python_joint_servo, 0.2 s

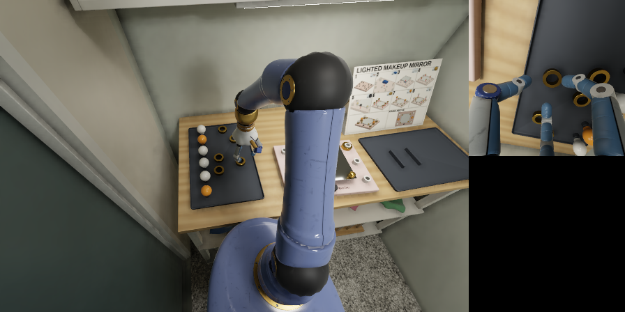R joints 6 27 13 110 -9 44 -67, 491 30 74, 0 -1 -100, 21 98 -1, 53, tips 0 -35 146, 29 17 147, -30 17 147. Torso joints 531. Base. Camera 13 141 706, 59 -9 -80, -15 -99 0
arm.servo_j([0.108, 0.474, 0.222, 1.918, -0.152, 0.767, -1.163])
arm.gripper.move(0.053)
arm.move_thumb(0.000, -0.035, 0.146)
arm.move_index(0.029, 0.017, 0.147)
arm.move_middle(-0.030, 0.017, 0.147)
torso.move(0.531)
base.move(0.000, 0.000, 0.000)

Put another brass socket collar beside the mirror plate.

arm.servo_j([0.081, 0.508, 0.220, 1.926, -0.161, 0.725, -1.130])
arm.move_index(0.030, 0.017, 0.147)
arm.move_middle(-0.030, 0.018, 0.147)
